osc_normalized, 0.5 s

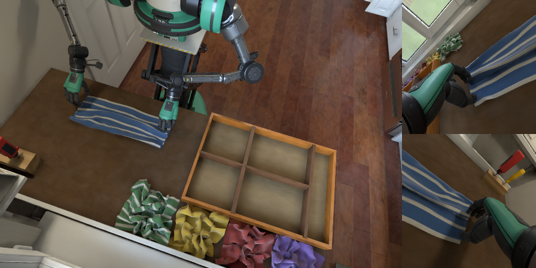R 381 -318 776, 4 0 -100, 100 0 4, 51, tips 15 14 124, 21 79 126, 4 80 125, -12 81 122, -27 81 110. L 373 102 775, 5 0 -100, -100 0 -5, 37, tips 15 -22 124, 24 -74 126, 7 -74 125, -10 -40 66, -21 -39 60. Base. Camera 901 366 1764, -47 -8 -88, -30 95 7

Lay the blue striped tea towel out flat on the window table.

[-0.015, 0.003, -0.038, 0.011, 0.005, 0.001, 0.00, 0.000, 0.004, -0.001, 0.000, 0.005, -0.002, 0.000, -0.004, 0.000, 0.000, 0.000, 0.000, 0.000, 0.000, 0.000, -0.018, 0.004, -0.046, 0.000, 0.000, 0.000, 0.34, 0.003, 0.006, -0.006, 0.000, -0.010, 0.004, -0.006, -0.009, -0.003, 0.000, 0.000, 0.000, -0.003, 0.000, 0.000, 0.000, 0.000, 0.000]
